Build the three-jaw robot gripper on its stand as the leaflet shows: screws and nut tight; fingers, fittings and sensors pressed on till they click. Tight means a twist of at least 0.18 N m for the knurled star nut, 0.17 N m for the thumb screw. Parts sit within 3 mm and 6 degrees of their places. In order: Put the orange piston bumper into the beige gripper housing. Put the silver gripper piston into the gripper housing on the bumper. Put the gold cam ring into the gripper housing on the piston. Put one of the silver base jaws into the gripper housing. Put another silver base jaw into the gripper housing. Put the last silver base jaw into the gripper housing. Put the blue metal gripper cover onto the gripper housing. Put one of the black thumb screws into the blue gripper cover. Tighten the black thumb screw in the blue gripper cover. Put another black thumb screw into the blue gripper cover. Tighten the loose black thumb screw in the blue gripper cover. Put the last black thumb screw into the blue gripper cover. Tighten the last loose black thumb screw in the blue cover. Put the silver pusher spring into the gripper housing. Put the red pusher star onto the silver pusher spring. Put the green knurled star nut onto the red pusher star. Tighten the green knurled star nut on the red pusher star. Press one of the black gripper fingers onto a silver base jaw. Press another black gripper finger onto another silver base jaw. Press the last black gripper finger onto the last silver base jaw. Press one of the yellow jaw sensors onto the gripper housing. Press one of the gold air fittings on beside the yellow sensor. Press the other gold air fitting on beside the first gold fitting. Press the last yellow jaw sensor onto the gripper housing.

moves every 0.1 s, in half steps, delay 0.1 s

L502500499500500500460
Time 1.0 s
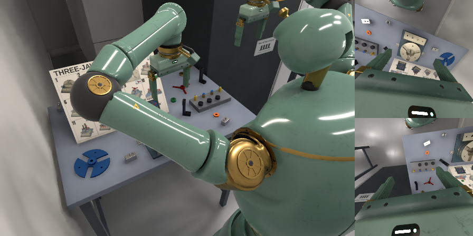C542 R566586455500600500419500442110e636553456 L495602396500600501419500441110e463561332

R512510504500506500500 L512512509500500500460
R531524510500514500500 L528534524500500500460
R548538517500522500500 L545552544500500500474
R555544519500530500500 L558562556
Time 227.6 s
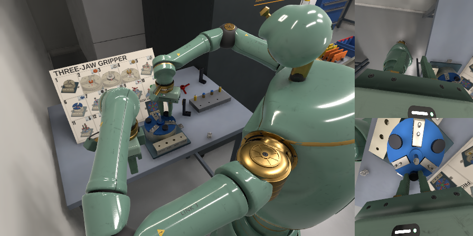C542 R487652424500600500405500532023e548583462 L467630345500600500463500593038e477597276

R502498499501612502500
R502498499500614500500
R502498499500614500500
R502498499502612499500e499518503
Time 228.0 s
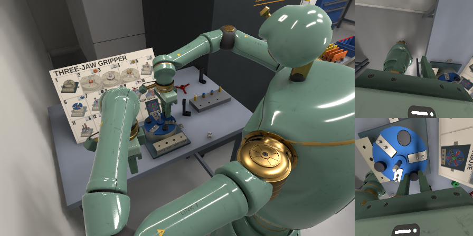C542 R487652424500600500460500592023e548585462 L468630345500600500463500593038e477597276

R502498499502612499500
R502498499501612502500
R502498499501612502500
R502498499500612500500
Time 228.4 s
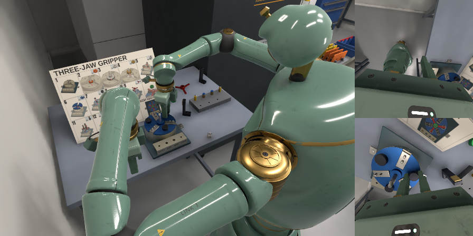C542 R487652424500600500541500591023e548589463 L468630345500600500463500593038e477597276

R502498499500612500500
R501498497500612500500
R501498497500614500500
R499498498500614500500
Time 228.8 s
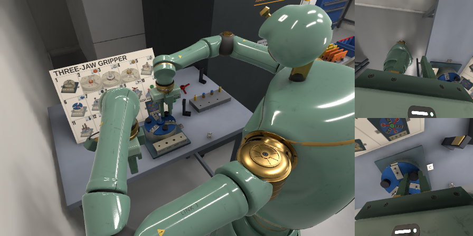C542 R488652424500600500595500531023e548592464 L468630345500600500463500593038e477597276

R499498498500612500500
R499498498500612500500
R499498498500612500500
R499498498501612502500
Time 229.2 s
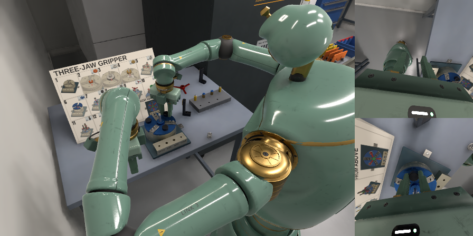C542 R488652424500600500587500451023e548596464 L468630345500600500463500593038e477597276

R499498498501612502500e500528500
R499498498501604502500
R499498498501566502500
R499498498501526502500
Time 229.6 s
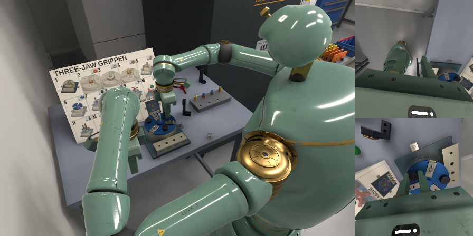C542 R488652424500600500528500404023e548601464 L468630345500600500463500593038e477597276

hold
hold
R499498498500452500515
R499498498500406500508
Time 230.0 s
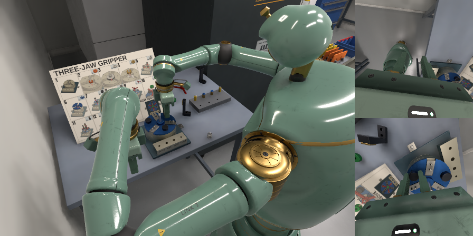C542 R488652424500600500526500404026e548602464 L468630345500600500463500593038e477597276

R500498500500388500500
R502498499500386500500
R502498499500386500500
R502500499500388500500
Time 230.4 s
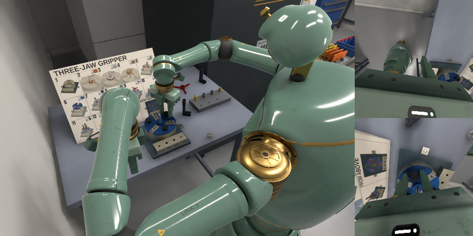C542 R487652424500600500589500454031e548597464 L468630345500600500463500593038e477597276

R502500499500388500500
R501498502500388500500
R501498502500388500500
R500498500500388500500
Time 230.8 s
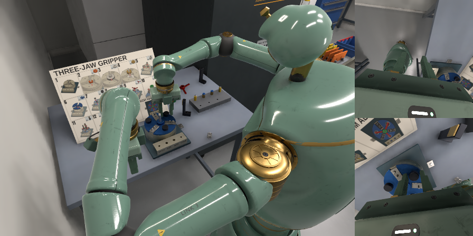C542 R487652424500600500594500535031e548593464 L468630345500600500463500593038e477597276

R502500499499388498500
R502498499499386498500
R502498499500388500500
R502498499500388500500
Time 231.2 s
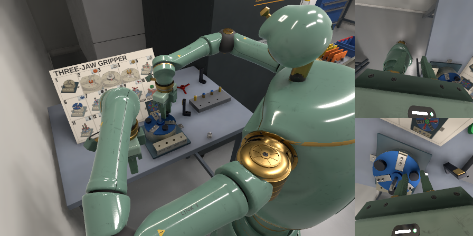C542 R487652424500600500537499593031e548589463 L468630345500600500463500593038e477597276

R500498500498388501500
R500500500498388501500
R500498500500388500500
R502498499500388500500
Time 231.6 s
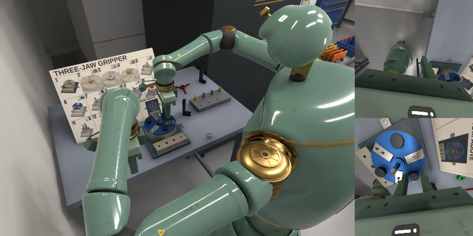C542 R487652424500600500457500590031e548586462 L468630345500600500463500593038e477597276

R502498499499388498500
R501500502500388500500
R500500500500388500500
R502498499500388500500
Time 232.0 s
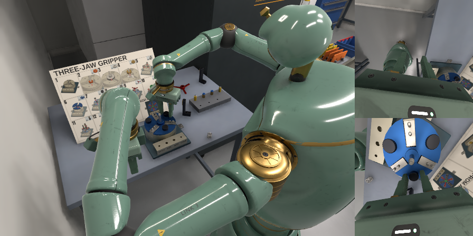C542 R487652424500600500404500528031e548583461 L468630345500600500463500593038e477597276

R502498499499386498500
R500498500499388498500
R502500499500388500500
R502500499500386500500
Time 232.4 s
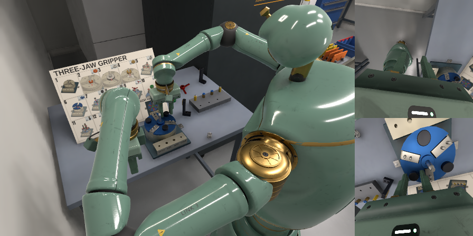C542 R487652424500600500414500448031e548581461 L468630345500600500463500593038e477597276

R502498499500388500500
R500498500499396498500
R500498500499434498500
R500500500500476500500
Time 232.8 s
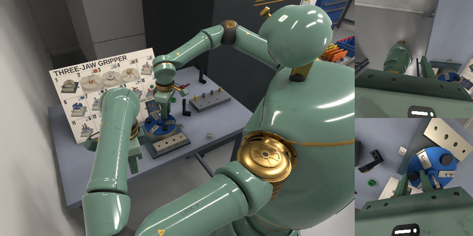C542 R487652424500600500475500403031e548580460 L468630345500600500463500593038e477597276

R502500499
R503500501500500500500
R502498499
R502498499500500500469
hold
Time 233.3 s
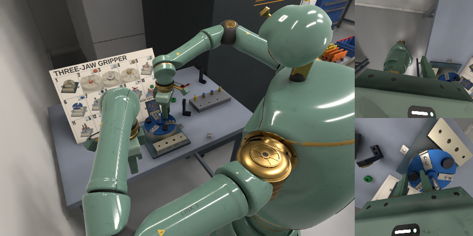C542 R487652424500600500480500402031e548580460 L468630345500600500463500593038e477597276

hold
hold
R500500500500508500500
R500500500500546500500
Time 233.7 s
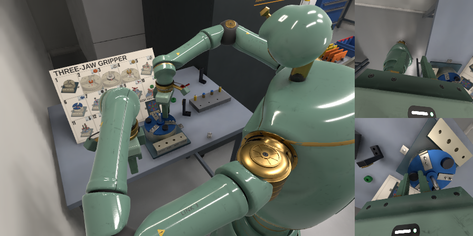C542 R488652424500600500480500402023e548580460 L468630345500600500463500593038e477597276

R500500500500588500500
R500500500501608502500e500514506
R500500500501612502500
R500498500500612500500
